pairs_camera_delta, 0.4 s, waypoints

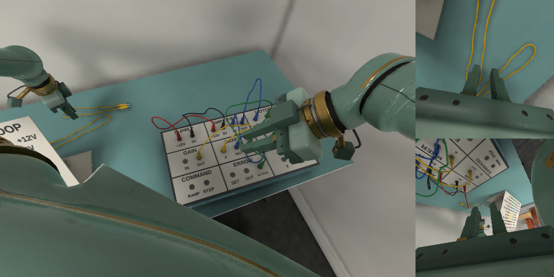R 81 6 363, -65 29 71, -16 85 -49, 21. L -486 -91 657, 0 50 87, -58 -71 40, 22. Base. Head 26 60. Camera 606, 0 -50 -87

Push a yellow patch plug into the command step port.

R: position x=+0 y=+0 z=+0 | L: position x=+0 y=+37 z=+57 rotation rx=+0.3 ry=-1.7 rz=-3.3 | base forward=+0 left=+0 turn_left=+0.0 | head pan=-0.1 tilt=+0.0
